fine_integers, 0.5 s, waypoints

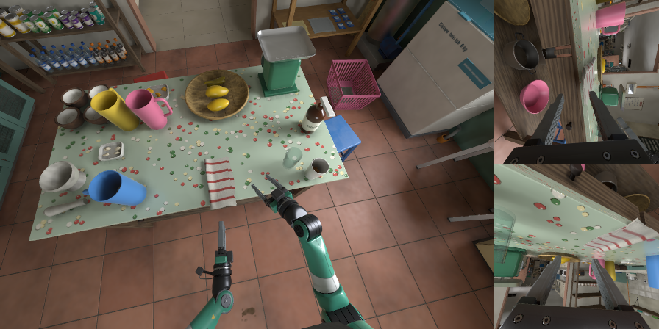R 413 -100 886, 77 34 -54, -40 92 0, 60. L 282 91 783, 95 -9 -30, 30 -3 95, 50. Base. Camera 255 -11 1525, 36 -7 -93, -19 -98 0
41271,-9968,88597,-4416,21005,2417,5988,28190,9082,78313,14878,13485,9882,4992,0,0,0

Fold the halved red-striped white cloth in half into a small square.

41274,-9960,88588,-4422,21006,2414,5988,36102,7439,77569,14328,13757,10369,4992,1,2,0
